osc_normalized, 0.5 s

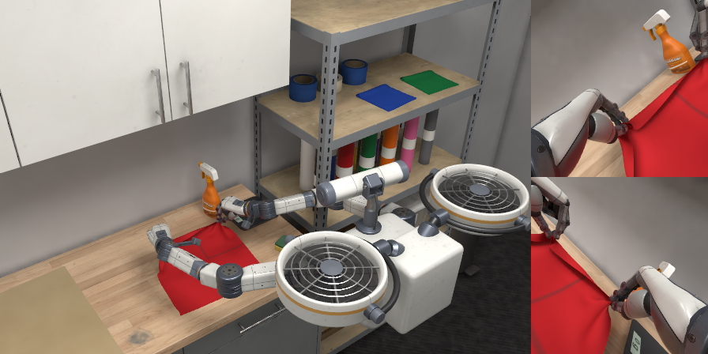R 589 215 994, 50 25 -83, 74 37 56, 0, tips 14 38 125, 24 47 125, 6 49 125, -10 43 56, -22 42 51. L 590 452 995, 49 -14 -86, -83 21 -51, 0, tips 15 -38 125, 24 -49 125, 7 -49 124, -10 -43 56, -22 -42 51. Camera -921 1076 2326, 68 -48 -55, -58 -81 0

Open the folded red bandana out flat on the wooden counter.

[0.216, -0.004, -0.267, 0.002, 0.008, -0.030, 1.00, 0.000, 0.000, 0.000, 0.000, 0.000, 0.000, 0.000, 0.000, 0.000, 0.000, 0.000, 0.000, 0.000, 0.000, 0.000, 0.223, -0.003, -0.259, 0.004, 0.018, 0.044, 1.00, 0.000, 0.000, 0.000, 0.000, 0.000, 0.000, 0.000, 0.000, 0.000, 0.000, 0.000, 0.000, 0.000, 0.000, 0.000]
